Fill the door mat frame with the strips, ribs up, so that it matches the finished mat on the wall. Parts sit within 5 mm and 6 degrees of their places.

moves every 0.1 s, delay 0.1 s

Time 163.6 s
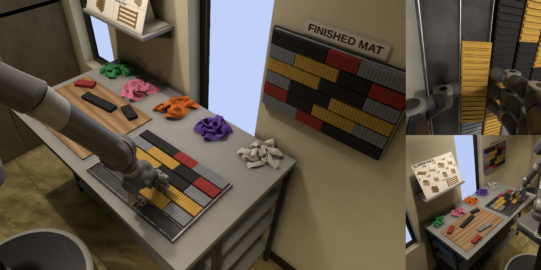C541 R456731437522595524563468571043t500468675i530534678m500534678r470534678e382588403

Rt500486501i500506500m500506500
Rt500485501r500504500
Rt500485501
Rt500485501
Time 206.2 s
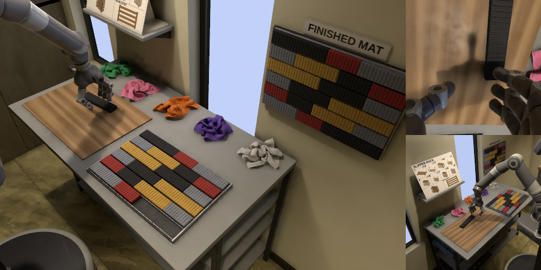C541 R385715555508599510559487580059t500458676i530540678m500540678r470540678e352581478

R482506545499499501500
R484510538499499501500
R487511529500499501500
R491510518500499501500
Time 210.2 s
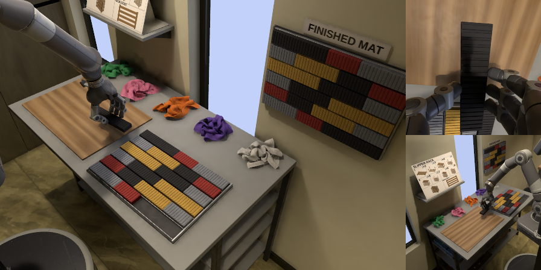C541 R408715523510599513560484579039t500469675i530531678m500531678r470531677e360575459

R525498453501501499500
R525499453501501499500
R525500452501501499500
R525499453501501499500
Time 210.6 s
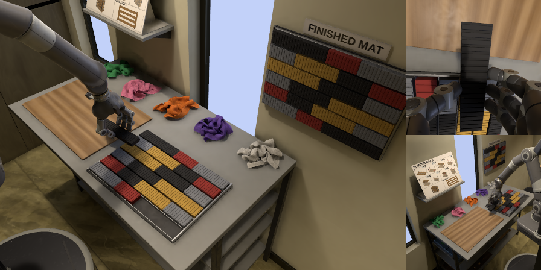C541 R419715502512598515560481577039t500469675i530531678m500531678r470531677e362572447

R524500452501501499500
R524501451501501499500
R525501451501502499500
R526500453501501499500
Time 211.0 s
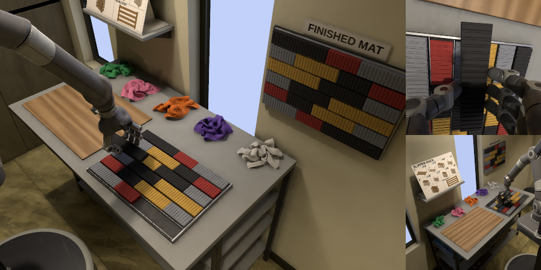C541 R430715480514598516561479576039t500469675i530531678m500531678r470531677e365572435

R526499452501501499500
R525500451501501499500
R525500452501501498500
R526499452501501498500
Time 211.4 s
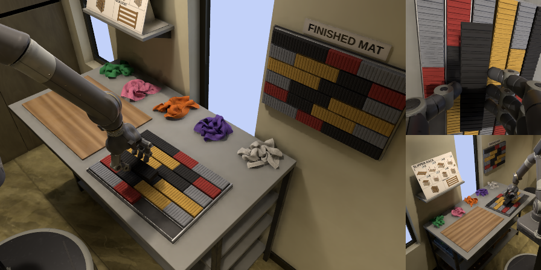C541 R441715459515597518562476575039t500469675i530531678m500531678r470531677e369574422

R524499452501501499500
R523500452501501499500
R523503453501501499500e509513468
R523507455501501498500e511516469
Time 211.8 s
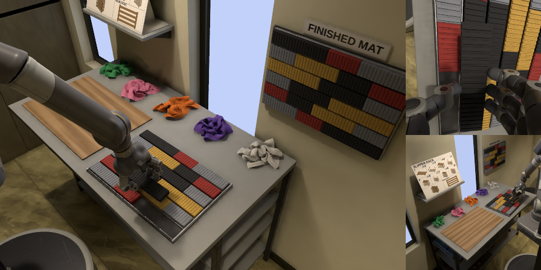C541 R452715437517596520562474574039t500469675i530531678m500531678r470531677e372578410

R520512461501501498500e511517475
R516514470501501499500e511517480
R511513480501501499500t500520494r500487497e509514486
R507510488e506509492
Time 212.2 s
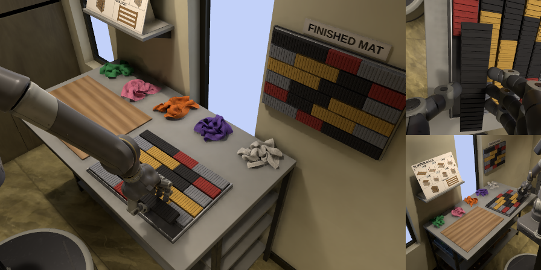C541 R461720420519596522563471573039t500469675i530531678m500531678r470531677e376585398

R503505495500501499500e503504496
Re501500499
R499500500
hold
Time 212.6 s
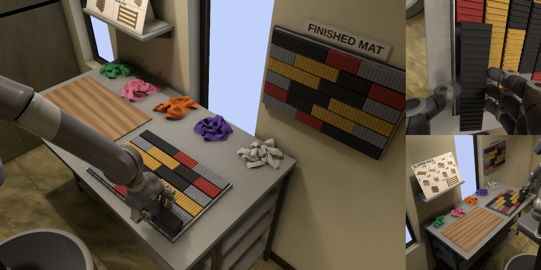C541 R463722416520595522563470572039t500468675i530530677m500530678r470530678e378588395

R500501500
R500507498
R499514497500500501500
R498516499
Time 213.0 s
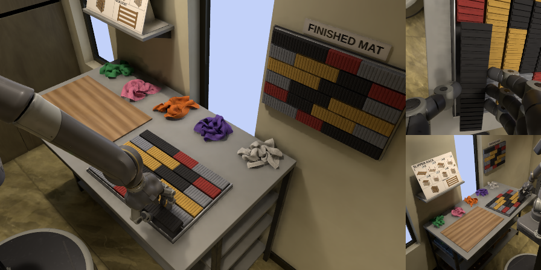C541 R463724416520595522563470572039t500468675i530530677m500530678r470530678e379588395

R498513501
R497508501
R497503499
hold
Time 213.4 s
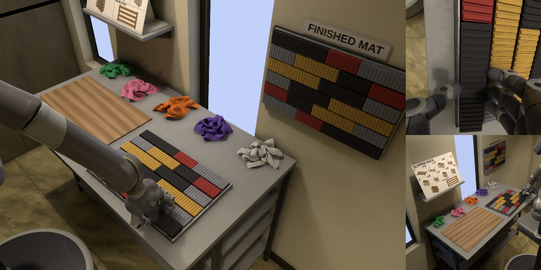C541 R462730416519596522563471572039t500468675i530530677m500530678r470530678e381591394

hold
R499501499t500510497i500494498m500493498r500494498
Rt500499500i500499500m500499500r500499500
Rt500498500i500501500m500501500r500501500
Rt500497500i500502500m500502500r500502500
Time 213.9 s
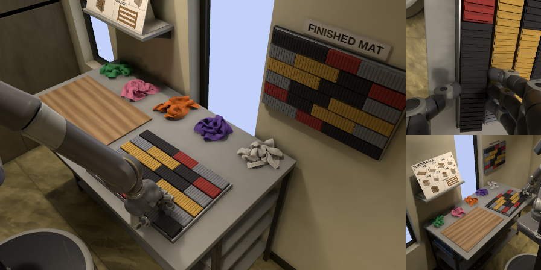C541 R462730416520596522563471572041t500467675i530531678m500532678r470532678e381591394

Rt500496500i500504500m500503500r500503500
R499499499t500492501i500508500m500508500r500508500
R499493499i500508500m500508500r500508500
R500485500t500494501i500505500m500506500r500506500
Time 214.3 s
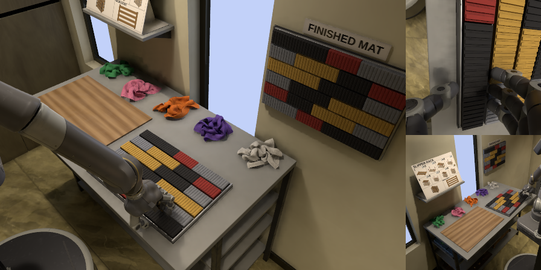C541 R461730415519596522563471572052t500462675i530537678m500537678r470537678e381591394

R500476501m500502500r500502500
R498467502t500495500i500503500m500503500r500503500
R497457504499500501500t500487500i500511500m500511500r500511500
R495451509498500502500t500496500i500504500m500503500r500503500
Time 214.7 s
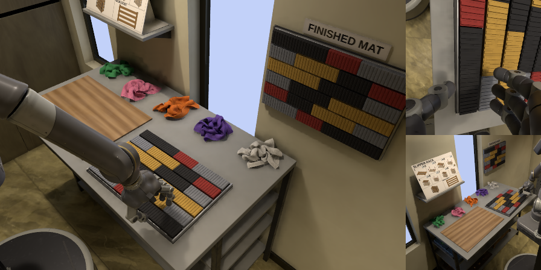C541 R461717416520596521563471572061t500457676i530541678m500542678r470542678e376586396

R492453518497500503500t500490500i500509500m500509500r500509500
R489458525497500504500t500496500i500503500m500503500r500503500
R483471533496499504500t500488500i500512500m500511500r500511500
R478485540496499504500t500496500i500503500m500503500r500503500
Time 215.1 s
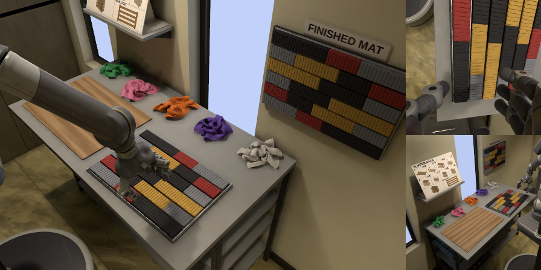C541 R457698424516597517565476573079t500448676i530550678m500550678r470550678e366575406

R476494545496500504500t500490500i500510500m500510500r500510500
R475498546497500503500t500484500i500515500m500515500r500515500
R474500545497500503500t500479500i500523500m500520500r500523500
R473501545497500504500t500472499i500521500m500521500r500521500
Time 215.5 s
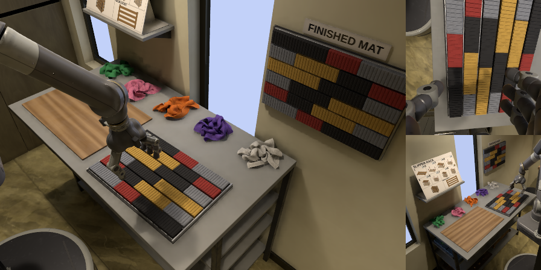C541 R446695444511599512565484574105t500435676i530564678m500564679r470564679e360569417

R474500545496500504500t500476500i500517501m500518501r500517501
R474500545496499503500
R475498545497499503500t500493500i500507500m500509499r500507500
R475498545497500504500t500497499i500506499m500506499r500506499
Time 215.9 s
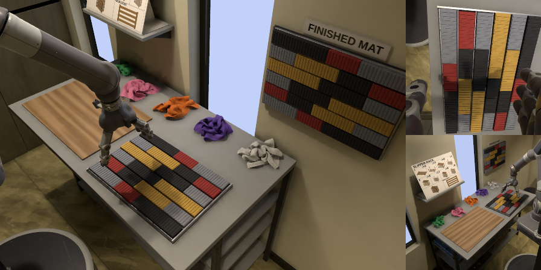C541 R434696464507600506566491575152t500409677i530585679m500585680r470585679e357567427

R478499540497500503500
R481500533497500503500
R486499523498500503500
R492500514499500502500
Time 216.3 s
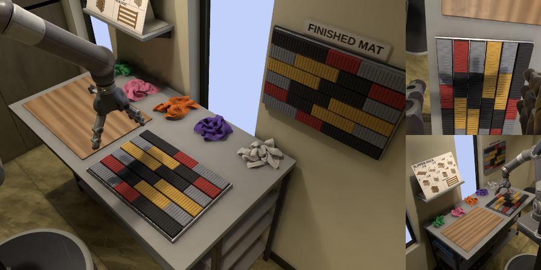C541 R424695481502600501566498575152t500408676i530590678m500591678r470591678e357567434

R496500507
hold
hold
hold
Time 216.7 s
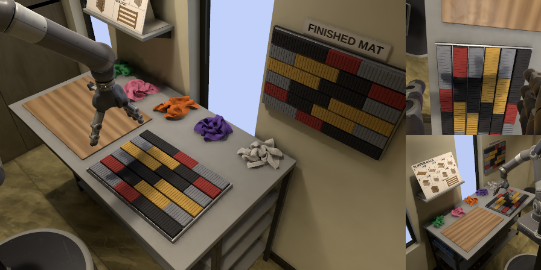C541 R423695483501600500566499575152t500407676i530591678m500591678r470591678e357568436

hold
hold
hold
hold
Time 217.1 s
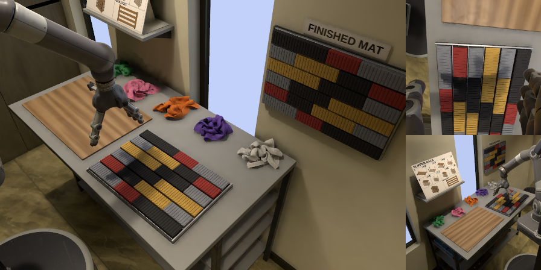C541 R423695483501600501566499575152t500407676i530591678m500591678r470591678e357568436

hold
hold
hold
hold
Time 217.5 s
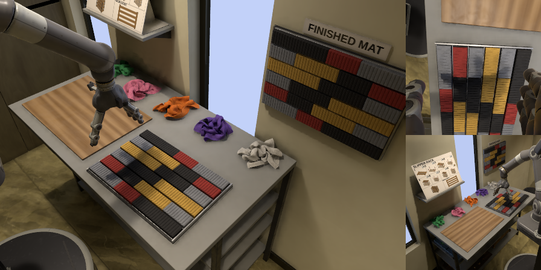C541 R423695483501600501566499575152t500407676i530591678m500591678r470591678e357568436

done
